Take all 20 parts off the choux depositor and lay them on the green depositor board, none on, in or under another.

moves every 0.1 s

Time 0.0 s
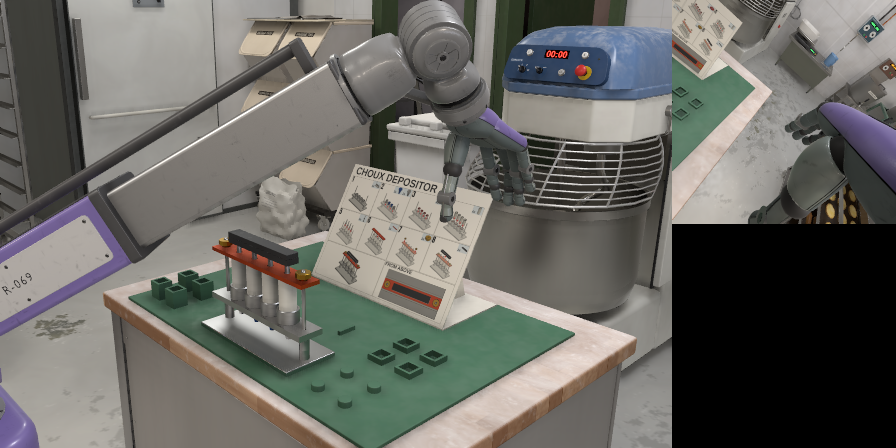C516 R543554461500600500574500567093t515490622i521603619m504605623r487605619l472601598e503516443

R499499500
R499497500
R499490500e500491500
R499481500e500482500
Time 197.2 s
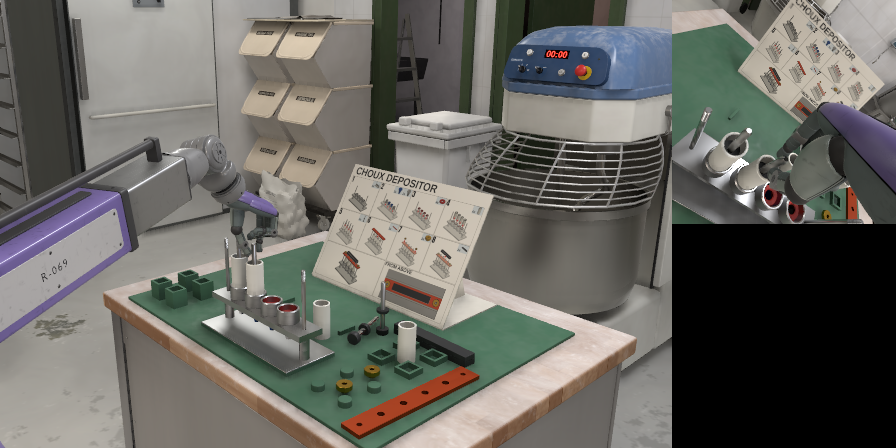C516 R460608572500600500575500567000t515535622i516562622m506536587r492531578l482532570e432561528

Rt500504500i500502500
Rt500504500i500498500
Rt500504500i500499500
Rt500504500i500501500
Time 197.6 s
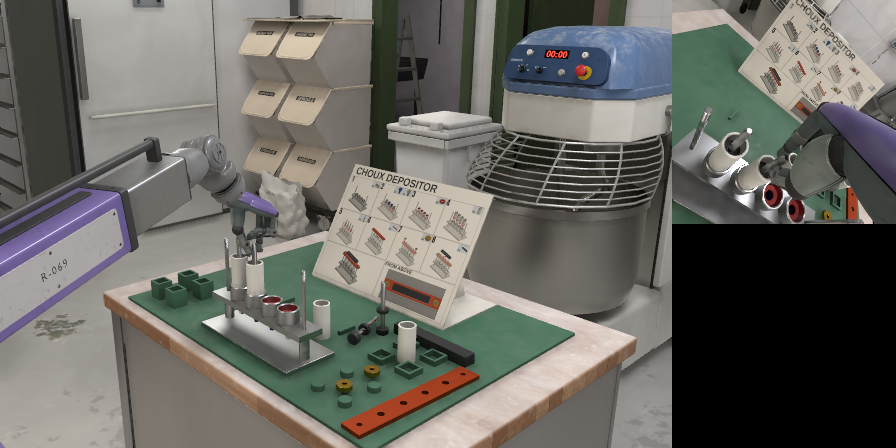C516 R460608573500600500575500567000t515538622i516563622m506536587r492531578l482532570e432561528

Rt500505500i500499500
Rt500505499i501496499
Ri501495499m500500499
Ri500498500
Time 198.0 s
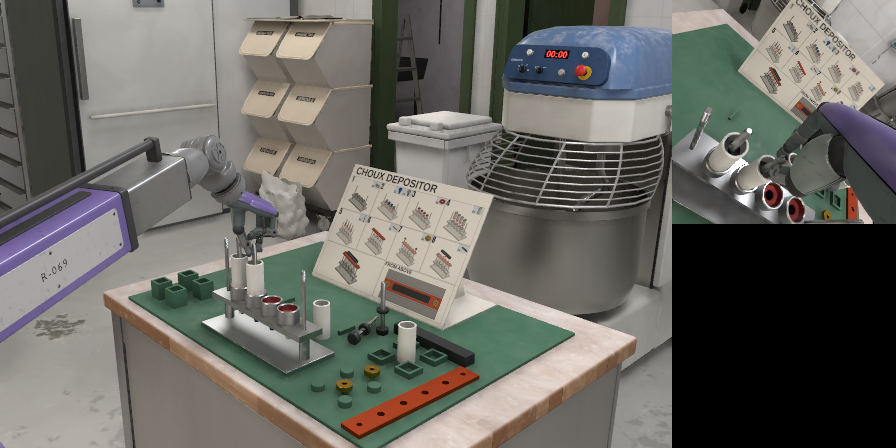C516 R460608573500600500575500567000t515539623i516561622m506537587r492531578l482532570e432561528

Rt500509496i500494499m500499497r500499498l501500499
Rt501513494i501489497m500498496r500499496l502499496
Rm500498496r500499496
Rt501513495m500498496r500499496l502499496
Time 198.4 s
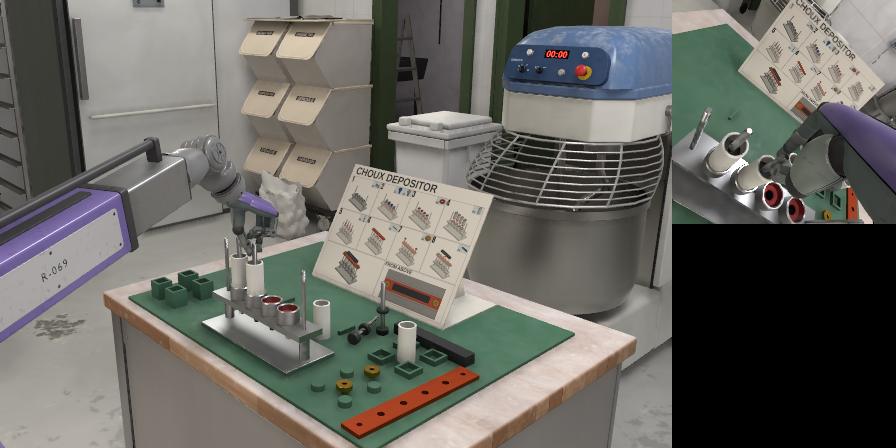C516 R460608573500600500575500567000t515541622i516561622m506536585r492530575l483531566e432561528

Rm500498496r500499496l501499496
Rm500498496r500499496l501499496
Rm501498496r500499496l501499496
R500495499t501512495m501498496r500499496l501500496
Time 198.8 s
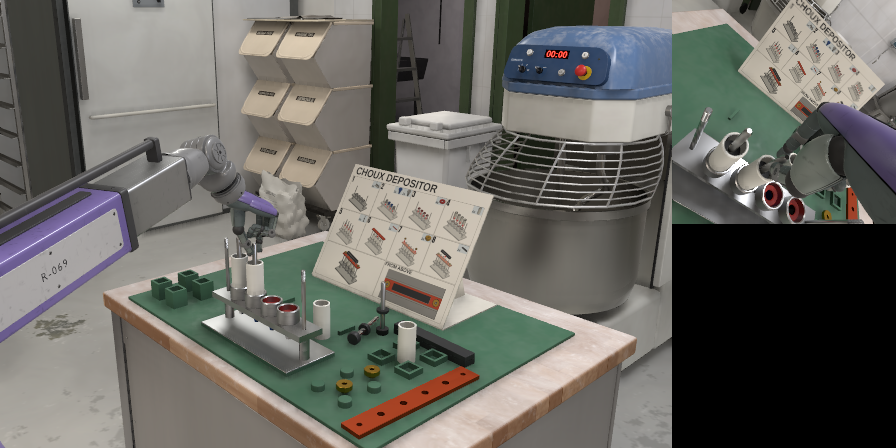C516 R460608573500600500575500567000t516541622i516561622m506535583r492529570l483530561e432561528

R500489499m500498496r500499496
R500482498m500498496r500499496l500500498
R500475498m500499496r500500496l500500498
R501468498m500499496l500501498
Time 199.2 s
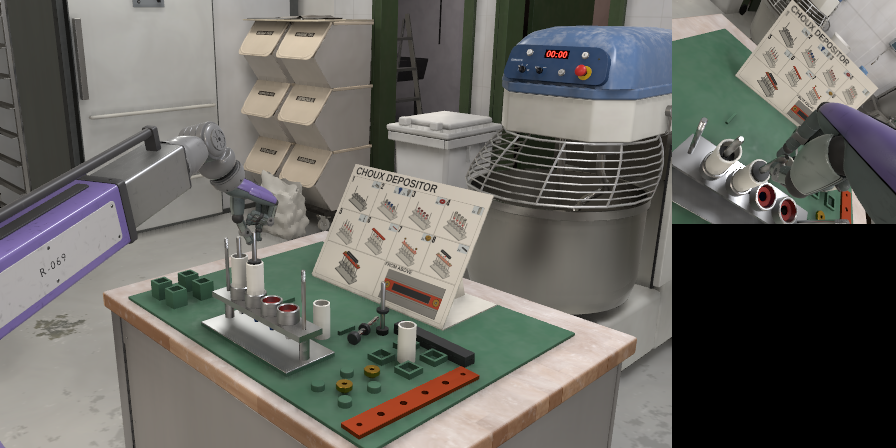C516 R460600573500600500575500567000t516541622i516561622m506535580r492528566l483530558e432556528

R501463499
R501461499m501499496r499500497
R501463499i502489497m501499496
R504470500
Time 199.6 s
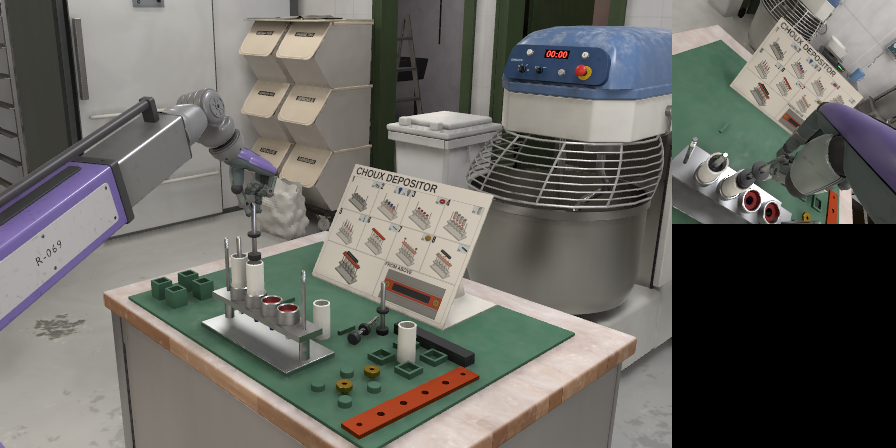C516 R460586573500600500575500567000t516541622i516561622m507534577r492528564l483531556e433544529

R510480503500499500500m500499496
R519492508500498500500
R530502513500496500500m500499496
R539508517500495500500m500499496
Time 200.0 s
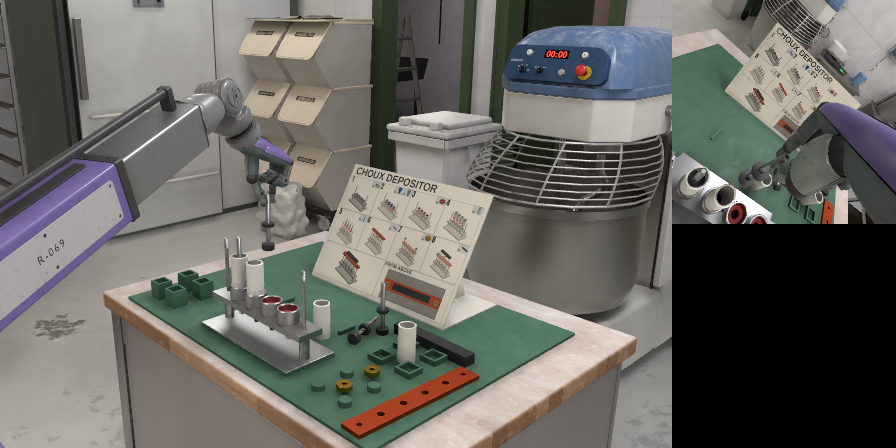C516 R469584577500600500572501569000t515541622i516561622m507533573r492528564l483531556e439540532

R546511520500494500500
R549513521501494500500
R550513521501494499500
R549516521501494499500
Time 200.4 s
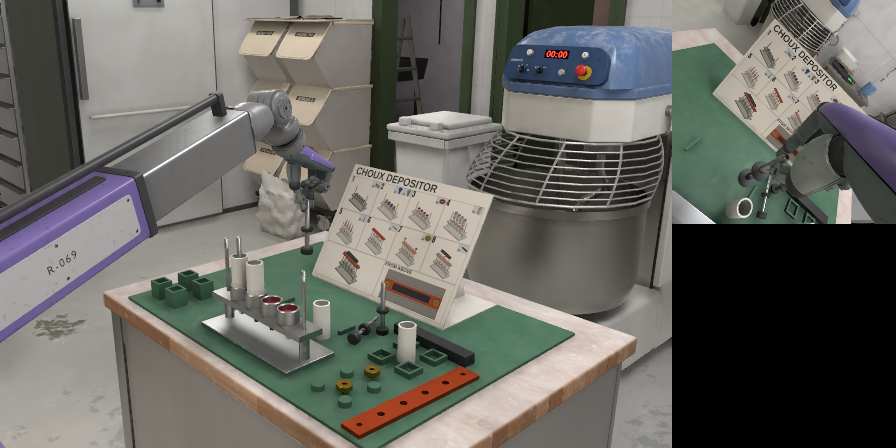C516 R488590585500600499566501575000t515541622i516561622m507533571r492528564l483531556e458544540

R547520520501494500500
R543527518501495500500
R536533515501495499500
R526539511
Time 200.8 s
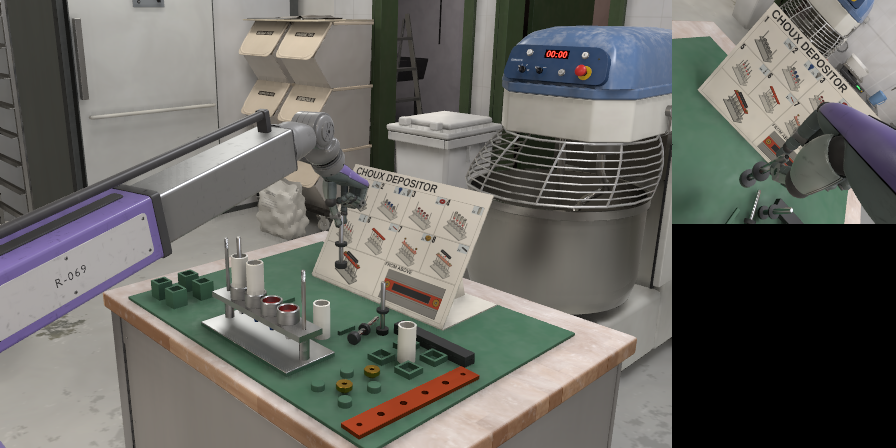C516 R505601593500600499560501580000t515541622i516561622m507533571r492528564l483531556e475553547

R516544506501498499500
R507549501
R502548499
R500541498
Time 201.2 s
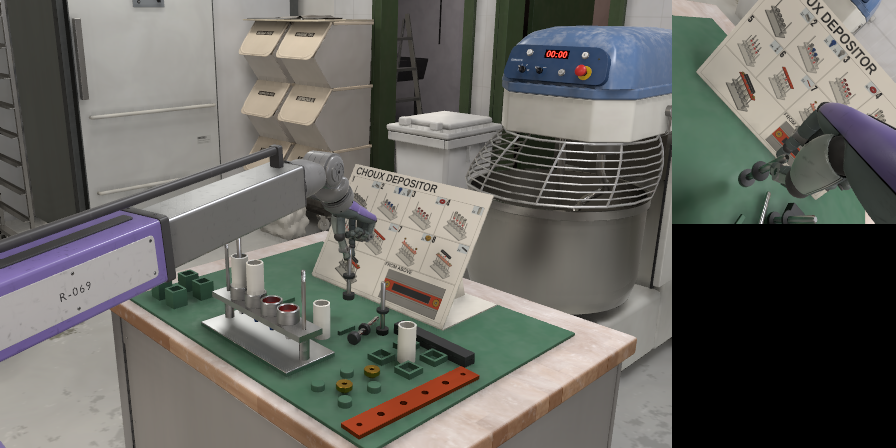C516 R508620594500600500559500580000t515541622i516561622m507533571r492528564l483531556e479569549

R500530499
R499521498
R499516498
R500510499
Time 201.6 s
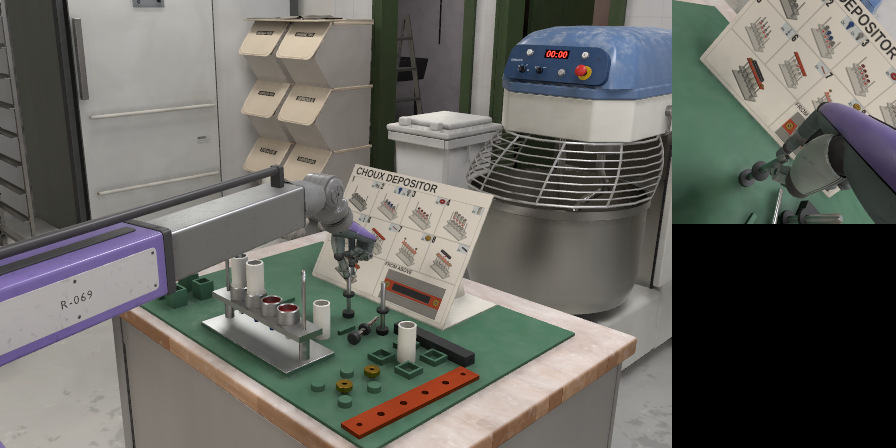C516 R507629594500600500560500580000t515541622i516561622m507533571r492528564l483531556e479579548

R500504499t502511496
hold
hold
Rt501506498i501495499r500500499
Rt499500500i500501500r500500501
